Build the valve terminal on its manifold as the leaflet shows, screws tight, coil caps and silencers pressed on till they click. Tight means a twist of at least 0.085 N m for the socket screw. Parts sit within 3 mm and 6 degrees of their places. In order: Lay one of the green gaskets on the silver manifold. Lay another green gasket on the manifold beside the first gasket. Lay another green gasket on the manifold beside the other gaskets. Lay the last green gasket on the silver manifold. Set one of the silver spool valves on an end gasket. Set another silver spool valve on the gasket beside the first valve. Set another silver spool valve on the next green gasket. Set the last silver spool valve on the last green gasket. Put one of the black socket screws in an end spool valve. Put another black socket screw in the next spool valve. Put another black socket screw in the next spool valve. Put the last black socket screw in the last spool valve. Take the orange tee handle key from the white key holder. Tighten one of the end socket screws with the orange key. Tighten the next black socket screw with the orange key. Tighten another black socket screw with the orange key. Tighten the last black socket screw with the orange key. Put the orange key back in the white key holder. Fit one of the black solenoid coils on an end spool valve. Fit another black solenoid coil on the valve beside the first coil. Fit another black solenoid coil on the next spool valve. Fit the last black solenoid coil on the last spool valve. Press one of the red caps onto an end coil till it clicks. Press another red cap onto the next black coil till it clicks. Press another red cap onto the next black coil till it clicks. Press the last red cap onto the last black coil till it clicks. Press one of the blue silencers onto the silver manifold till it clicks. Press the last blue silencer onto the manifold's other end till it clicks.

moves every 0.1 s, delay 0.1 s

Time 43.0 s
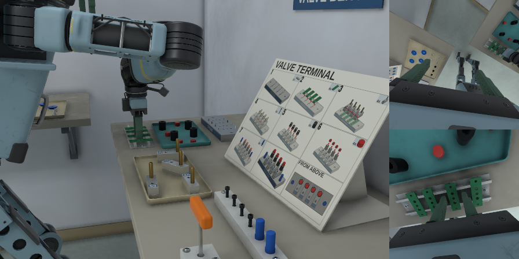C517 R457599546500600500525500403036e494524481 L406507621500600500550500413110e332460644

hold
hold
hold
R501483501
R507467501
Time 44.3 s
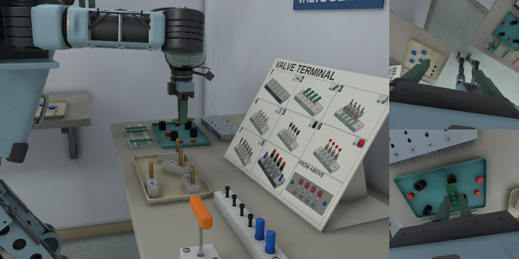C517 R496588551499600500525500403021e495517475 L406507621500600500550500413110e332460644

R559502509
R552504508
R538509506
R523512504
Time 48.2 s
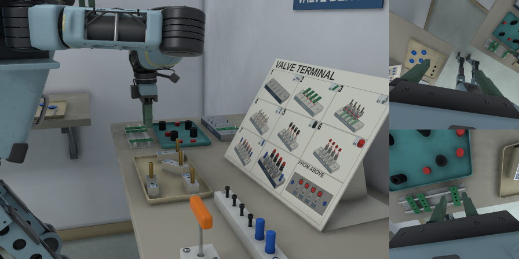C517 R464588535500600500525500403036e495516466 L406507621500600500550500413110e332460644

R491508497
hold
hold
hold
hold
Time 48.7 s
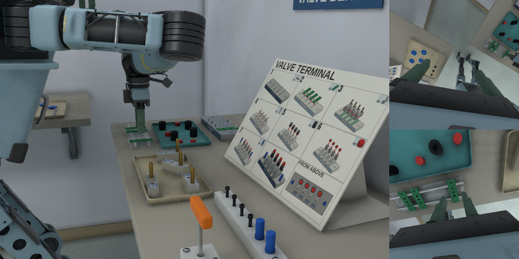C517 R461590534500600500525500403036e495518467 L406507621500600500550500413110e332460644

R500509500
R500517501
R500519501
R500516501
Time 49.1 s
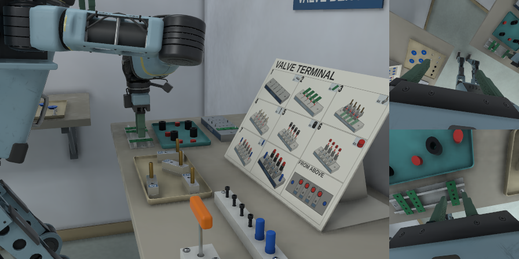C517 R461595534500600500525500403036e495521467 L406507621500600500550500413110e332460644

R500511501
R500506501
hold
hold
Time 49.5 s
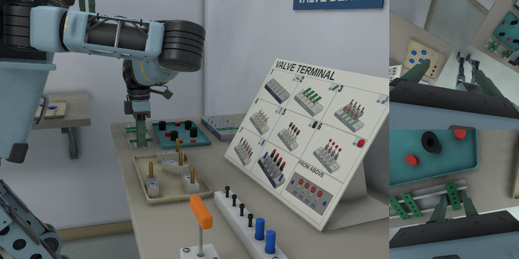C517 R461599534500600500525500403036e494524468 L406507621500600500550500413110e332460644

R500500500500499500477
hold
hold
hold
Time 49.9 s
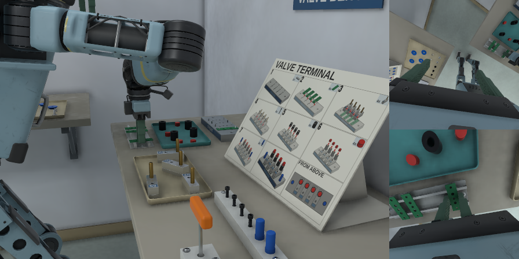C517 R461599534500600500526500403021e494524468 L406507621500600500550500413110e332460644

hold
hold
R502482500
R507467502
R526471512e502479499
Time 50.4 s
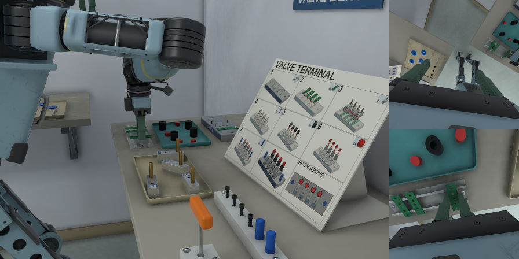C517 R462594534500600500526500403021e495522467 L406507621500600500550500413110e333460644

R545485523e501486506
R555493529500501500500e500493513
R557497531e500497516
R557500529e500501519
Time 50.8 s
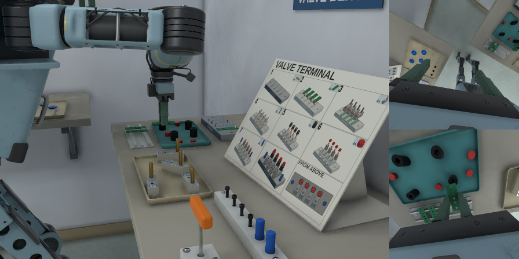C517 R481587544499600500525500403021e495516469 L406507621500600500550500413110e332460644

R557501527e499502522
R558501527
R559500528
R553502527
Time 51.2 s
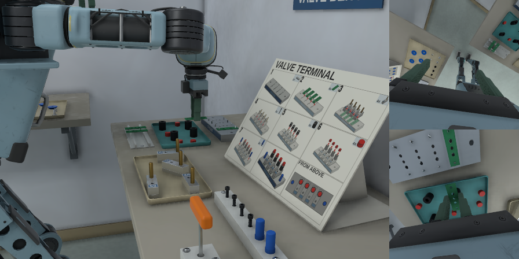C517 R506587556499600500525500403021e495517479 L406507621500600500550500413110e332460644

R546503526
R534508519
R522512511
R510510504
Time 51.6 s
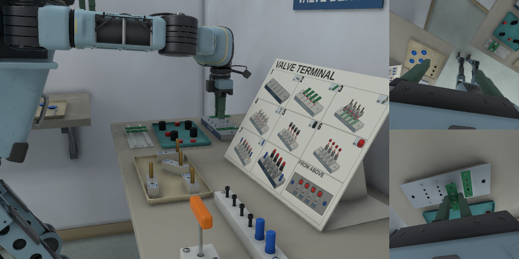C517 R523589565499600500525500403021e491520495 L406507622500600500550500413110e332460644

R503504501
hold
hold
hold
R501503499
